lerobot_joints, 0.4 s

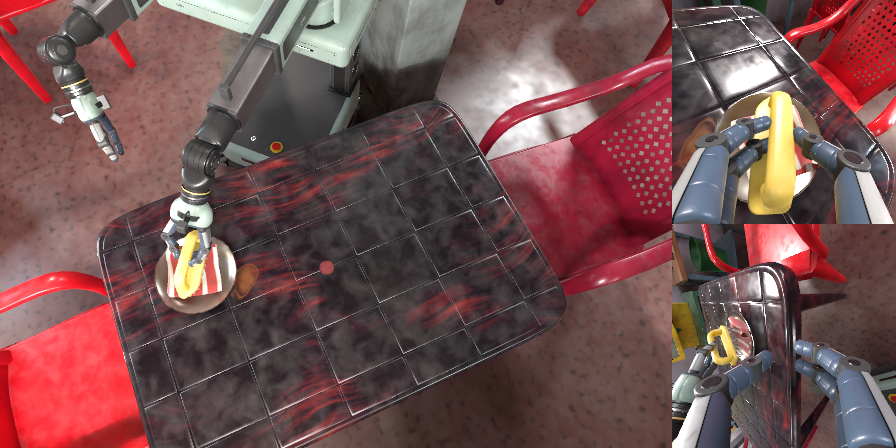R joints 7 95 62 34 -71 122, 638 -110 843, 45 48 -75, -51 -55 -66, 22, tips 0 -20 146, 12 19 147, -12 19 147. L joints 0 92 156 1 -47 102, 796 166 828, 70 -1 -72, 14 -98 16, 16, tips 0 16 145, 12 -21 147, -12 -12 145. Torso joints 478. Camera 939 591 1860, -31 -13 -94, -38 92 0
{"right_j1.pos": 6.8, "right_j2.pos": 94.7, "right_j3.pos": 61.7, "right_j4.pos": 34.1, "right_j5.pos": -70.7, "right_j6.pos": 121.8, "right_grip.pos": 18, "right_thumb_x.pos": 0.0, "right_thumb_y.pos": -20.2, "right_thumb_z.pos": 145.6, "right_index_x.pos": 11.5, "right_index_y.pos": 19.1, "right_index_z.pos": 146.7, "right_middle_x.pos": -11.5, "right_middle_y.pos": 19.4, "right_middle_z.pos": 146.8, "left_j1.pos": -0.1, "left_j2.pos": 91.6, "left_j3.pos": 155.6, "left_j4.pos": 1.0, "left_j5.pos": -47.3, "left_j6.pos": 101.7, "left_grip.pos": 12, "left_thumb_x.pos": 0.0, "left_thumb_y.pos": 16.2, "left_thumb_z.pos": 144.5, "left_index_x.pos": 11.5, "left_index_y.pos": -21.2, "left_index_z.pos": 146.8, "left_middle_x.pos": -11.5, "left_middle_y.pos": -11.9, "left_middle_z.pos": 145.3, "t1.pos": 477.6}

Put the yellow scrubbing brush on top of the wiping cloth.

{"right_j1.pos": 6.8, "right_j2.pos": 94.7, "right_j3.pos": 61.6, "right_j4.pos": 34.1, "right_j5.pos": -70.7, "right_j6.pos": 121.8, "right_grip.pos": 18, "right_thumb_x.pos": 0.0, "right_thumb_y.pos": -20.3, "right_thumb_z.pos": 145.6, "right_index_x.pos": 11.5, "right_index_y.pos": 19.6, "right_index_z.pos": 146.6, "right_middle_x.pos": -11.5, "right_middle_y.pos": 19.7, "right_middle_z.pos": 146.9, "left_j1.pos": -0.1, "left_j2.pos": 92.2, "left_j3.pos": 156.0, "left_j4.pos": 0.9, "left_j5.pos": -47.9, "left_j6.pos": 101.7, "left_grip.pos": 0, "left_thumb_x.pos": 0.0, "left_thumb_y.pos": -2.5, "left_thumb_z.pos": 136.6, "left_index_x.pos": 11.5, "left_index_y.pos": -0.4, "left_index_z.pos": 138.8, "left_middle_x.pos": -11.5, "left_middle_y.pos": -1.7, "left_middle_z.pos": 141.3, "t1.pos": 477.6}
